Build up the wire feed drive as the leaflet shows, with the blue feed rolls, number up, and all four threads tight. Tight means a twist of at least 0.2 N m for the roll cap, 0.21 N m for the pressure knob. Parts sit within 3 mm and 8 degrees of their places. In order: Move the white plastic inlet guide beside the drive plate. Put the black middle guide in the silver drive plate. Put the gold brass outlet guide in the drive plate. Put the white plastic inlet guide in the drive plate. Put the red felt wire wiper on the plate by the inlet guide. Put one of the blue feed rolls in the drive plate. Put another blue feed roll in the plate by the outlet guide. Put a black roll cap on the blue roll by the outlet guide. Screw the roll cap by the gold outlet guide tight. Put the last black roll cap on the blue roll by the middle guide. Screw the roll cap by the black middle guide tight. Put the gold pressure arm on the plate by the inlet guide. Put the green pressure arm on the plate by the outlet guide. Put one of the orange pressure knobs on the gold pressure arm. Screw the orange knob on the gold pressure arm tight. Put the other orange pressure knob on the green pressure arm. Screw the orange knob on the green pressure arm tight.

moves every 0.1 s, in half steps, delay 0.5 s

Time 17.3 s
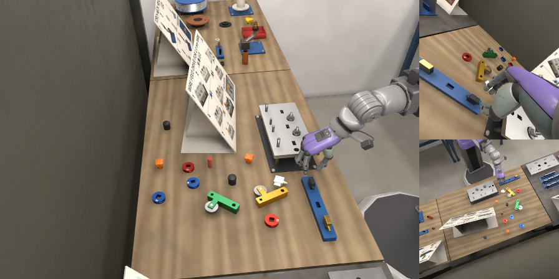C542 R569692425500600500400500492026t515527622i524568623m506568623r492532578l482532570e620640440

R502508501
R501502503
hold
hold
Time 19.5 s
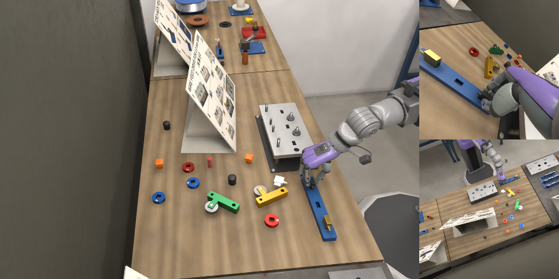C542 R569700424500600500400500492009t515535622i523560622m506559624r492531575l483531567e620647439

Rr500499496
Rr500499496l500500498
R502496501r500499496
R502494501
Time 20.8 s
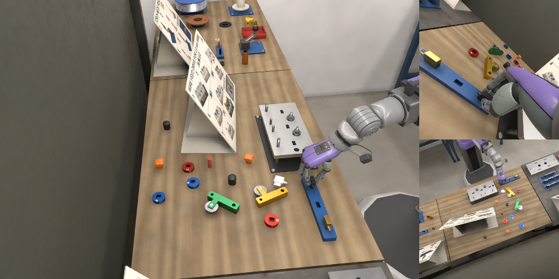C542 R569699424500600500400500492009t515535622i523560622m507558624r492528565l483531557e620646439

R501494503
R501490503
R501488503
R502488501
R500488500
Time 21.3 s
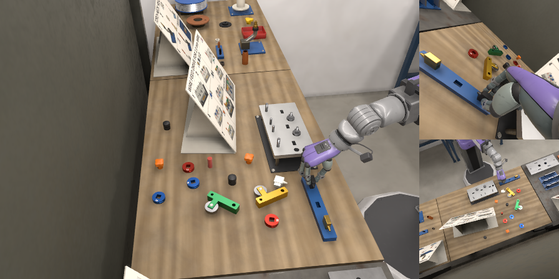C542 R569698424500600500400500492009t515535622i524560622m507558624r492529564l483531556e620646439

hold
R501494503
hold
hold
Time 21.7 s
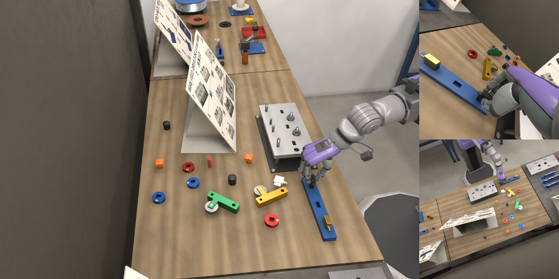C542 R569697424500600500400500492009t516535622i524560622m507558624r492529564l483531556e620644439

hold
R501490503
R500480504
R499468506
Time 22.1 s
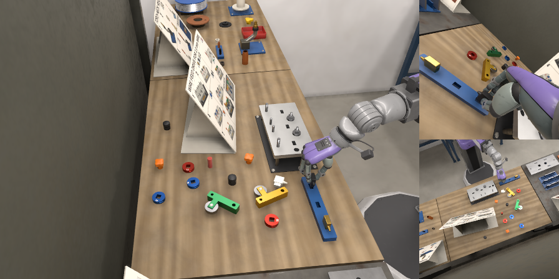C542 R569696424500600500400500492009t516535622i524561622m507558624r492529564l483531556e620643439

R498460511
R498450515
R497444517
R496448523
R493458531500498500500
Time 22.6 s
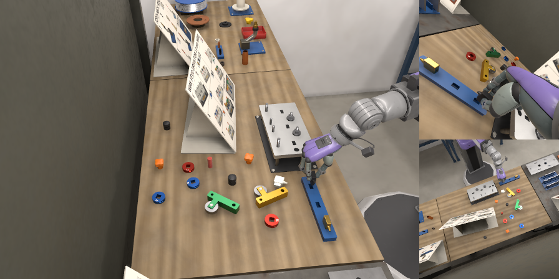C542 R569692424500600500400500492009t516535622i524561622m507558624r492529564l483531556e620641439

R492476544499496502500
R491488555499496502500
R491496562499496502500
R490496564500496500500
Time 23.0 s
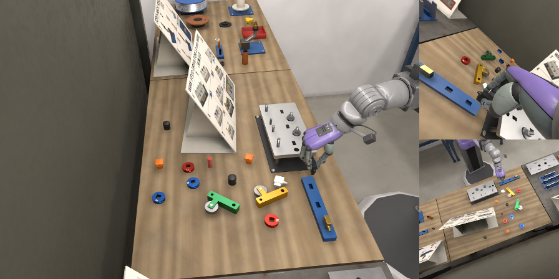C542 R568682427500600500400500492009t516535622i524561622m507558624r492529564l483531556e620633442

R492498565500496500500
R493496563501496503500
R493496563501496503500
R493496563502496501500
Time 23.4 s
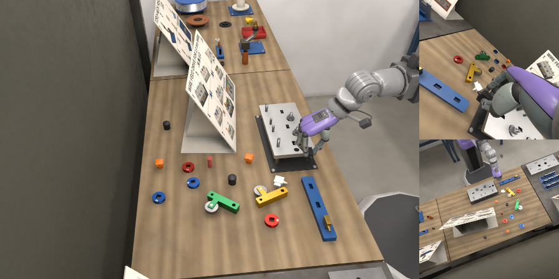C542 R567679437499600499401499489009t516535622i524561622m507558624r492529564l483531556e619630451

R491498562500496500500
R489498561499496502500
R489498561499496502500t499507498i499498500m499492496
R490498559502496501500
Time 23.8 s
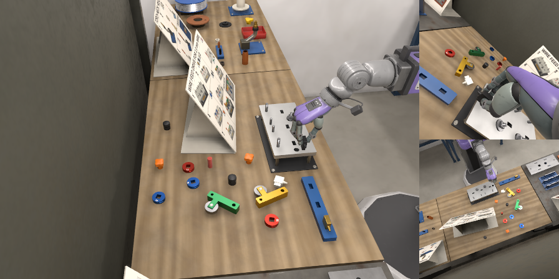C542 R565679450498600499401498486009t516535622i524561622m507558624r492529564l483531556e617630461

R490500559502496501500
R490502559
R491506558499498502500
R492510553
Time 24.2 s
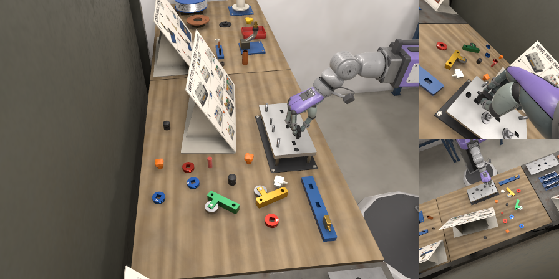C542 R562678462498600499402497483009t516535622i523561622m507558624r492529564l483531556e615630472

R494516545
R498518531
R500520519t498509497m500494497
R501516510
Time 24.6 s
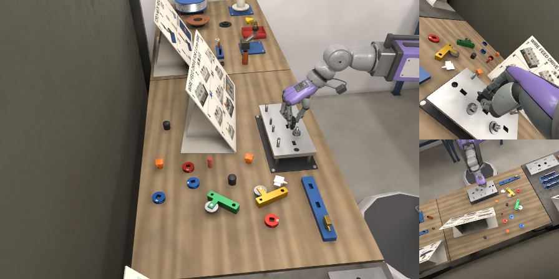C542 R560679473497600499402497481009t516534622i523560622m506557623r492529564l483531556e613631482

hold
R502502501
hold
hold
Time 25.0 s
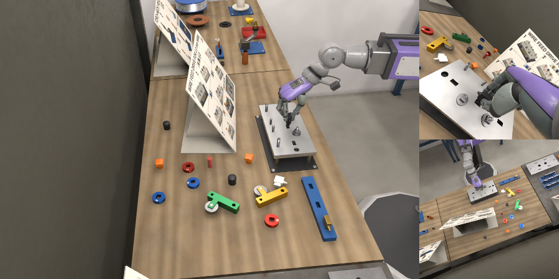C542 R559683480497600499402497480009t516534622i523560622m507557623r492529564l483531556e612634487

hold
hold
R502498501499500497500
R502500501498502496500
R502500501496504495500
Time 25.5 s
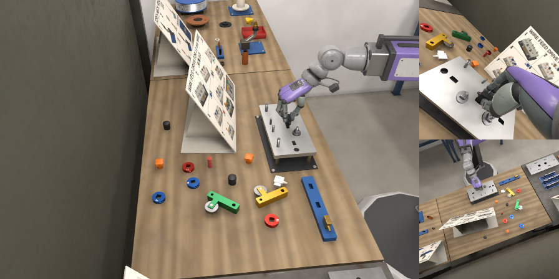C542 R559684481497600499402497480009t515534622i523560622m507558623r492529564l483531556e612635487

hold
R502498501498502496500
R502500501498502496500
hold
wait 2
